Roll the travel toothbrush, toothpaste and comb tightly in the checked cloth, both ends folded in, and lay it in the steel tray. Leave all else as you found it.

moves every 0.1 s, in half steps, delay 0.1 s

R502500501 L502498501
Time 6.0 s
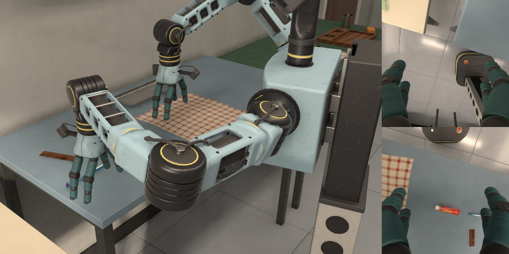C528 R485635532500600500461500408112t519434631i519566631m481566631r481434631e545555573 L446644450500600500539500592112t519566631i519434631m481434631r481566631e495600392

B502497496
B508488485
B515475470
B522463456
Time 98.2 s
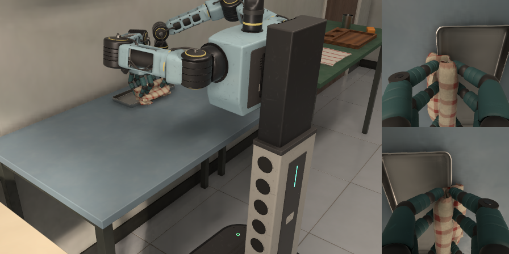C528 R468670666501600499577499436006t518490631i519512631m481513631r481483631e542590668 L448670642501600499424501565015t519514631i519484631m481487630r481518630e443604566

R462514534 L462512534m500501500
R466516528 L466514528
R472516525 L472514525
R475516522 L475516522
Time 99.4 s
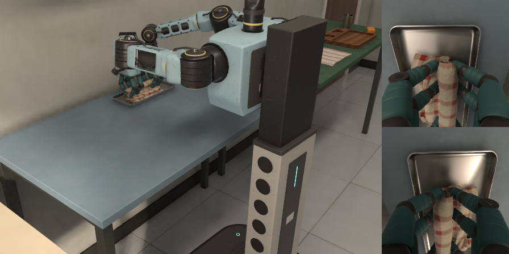C528 R458674674500600499577500436007t518490631i519513631m481513631r481483631e531602660 L438674650500600500423500564015t519514631i519484631m481488630r481518630e450609576

R512502490t500488501i500511501m500511501r500491501 L512498490t500509501i500493501m500489502r500508501
R515500487t500478501i500521501m500520501r500483501 L515498487t500519501i500483501m500479502r500516501
R518498484t500477500i500522500m500521500r500482500 L518496484t500521500i500480500m500477501r500517501
R520494484i500518499m500519499 L518496483m500479500r500512500
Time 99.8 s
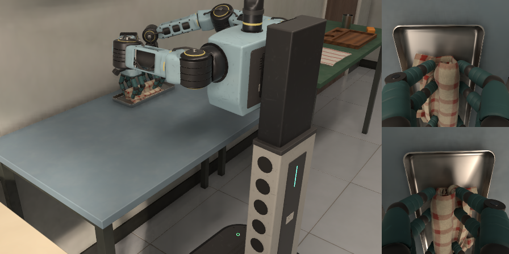C528 R459675673500600500577500436035t518474632i519525632m481525632r481472632e532601661 L439674650500600500423500564037t519527632i519474632m481477631r481528631e449608574

R520492484i500513498m500514498 L520492482m500483499
R524482481i500506499m500506499 L522482481m500487499
R527470478i500502500m500499500 L527470478m500491499
R531458477i500498501 L530460475m500495500
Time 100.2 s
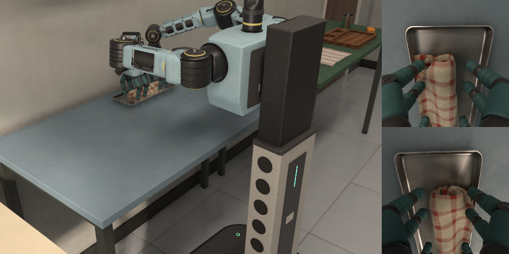C528 R462673671500600500577500436060t518463631i519540630m481540630r481463631e535597664 L442673647500600500423500564058t519537631i519463631m481458630r481537631e447607571

R534452474 L532452472m500503501
R537442475 L531442471t500499500i500502500m500503501r500498500
R539432475e532446510 L532432466t500497500i500505500m500507501r500495500
R544416477i500499500 L531416462m500505500
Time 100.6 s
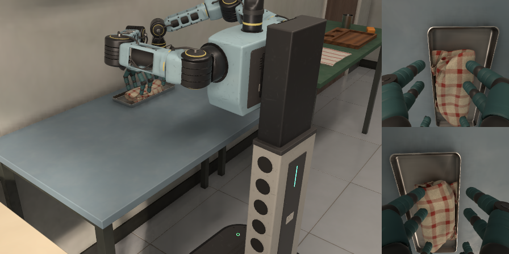C528 R467665667499600500577501436059t518463631i519538631m481537631r481463631e541590667 L447665643500600500423500564057t519537631i519463631m481458631r481536631e444603567

R548406478 L532406458t500501500i500499500r500502500
R544412479 L529412461t500502500i500497500
R536428482 L524426468
R524454489 L515454479
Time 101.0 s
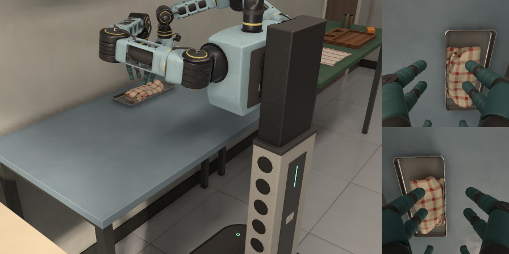C528 R474652664499600500577501436058t518463631i519537631m481537631r481463631e548580669 L451652637499600500423499564056t519537631i519464631m481463631r481536631e442597561

R513476494 L507476490
hold
hold
hold
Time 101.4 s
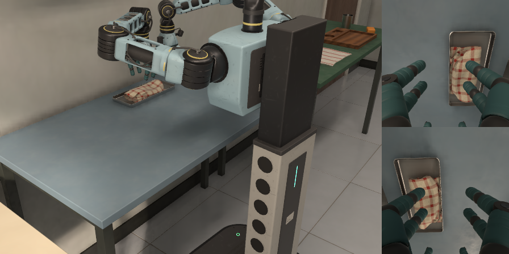C528 R476648663500600500577500436058t518463631i519537631m481537631r481463631e551577669 L453647635500600500423500564057t519537631i519463631m481463631r481537631e441595559

R492508502t500494500i500506500m500506500r500494500 L495508505t500506500i500494500m500494500r500506500
R481520507t500482500i500518500m500518500r500482500 L487520514t500518500i500482500m500483500r500518500
R470532512t500478500i500522500m500522500r500478500 L479532520t500522500i500477500m500478500r500522500
R465538516 L474540526
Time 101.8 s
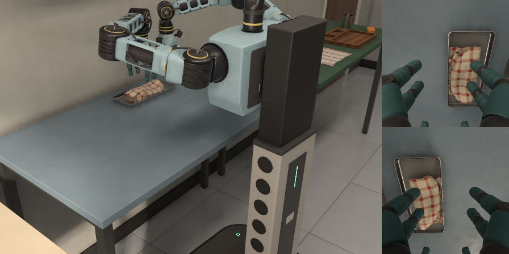C528 R474649663500600500577500436080t518451632i519547632m481547631r481453632e550578669 L451649636500600499423500564079t519549632i519453632m481453631r481547632e442595560

R463542517 L471542529
R463542517 L471544529
R464544514 L474544526
R468544513 L477546523
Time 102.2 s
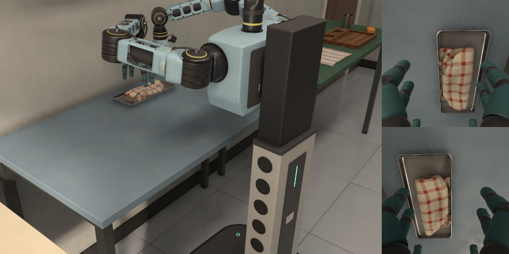C528 R468656666501600499577499436103t518440631i519560631m481559631r481441631e543583667 L447656641500600499423501564104t519560631i519440631m481440631r481560631e443599564

R478546510 L484544517
R485546506 L489544511
R493542504 L495540505
R497536503 L499538502
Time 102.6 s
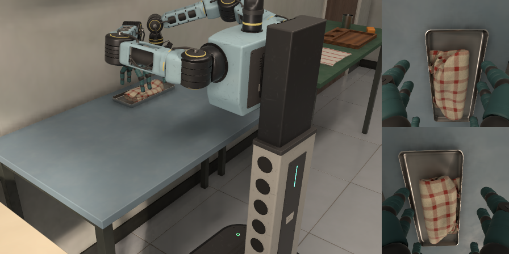C528 R464663668501600499577499436104t518440631i519560631m481560631r481440631e539589665 L444663644500600499423501564104t519560631i519440631m481440631r481560631e445602568

R500526500 L500526500
hold
hold
hold
